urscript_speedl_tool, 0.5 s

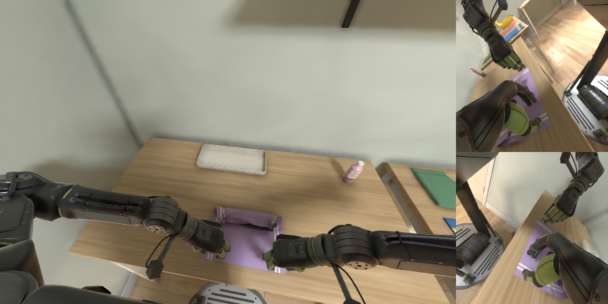R 151 580 105, 0 100 0, -99 0 16, 31, tips 15 24 125, 23 70 126, 7 70 125, -10 41 66, -22 39 60. L -50 579 140, 0 100 -1, -99 1 13, 32, tips 15 -23 124, 24 -70 125, 6 -70 125, -10 -40 66, -21 -39 59. Base. Camera 1431, 0 72 69, 100 0 0

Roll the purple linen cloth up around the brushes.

speedl(in_tool([-0.020, 0.010, 0.070, 0.00, 0.01, 0.00]), a=5) # right
rq_move(171) # right
set_thumb([0.000, 0.000, 0.000]) # right
set_index([0.000, 0.000, 0.000]) # right
set_middle([0.000, 0.000, 0.000]) # right
set_ring([0.000, 0.000, 0.000]) # right
set_little([0.000, 0.000, 0.000]) # right
speedl(in_tool([-0.021, -0.008, 0.071, 0.00, 0.00, 0.00]), a=5) # left
rq_move(171) # left
set_thumb([0.000, 0.000, 0.000]) # left
set_index([0.000, 0.000, 0.000]) # left
set_middle([0.000, 0.000, 0.000]) # left
set_ring([0.000, 0.000, 0.000]) # left
set_little([0.000, 0.000, 0.000]) # left
set_base([0.000, 0.000, 0.000])
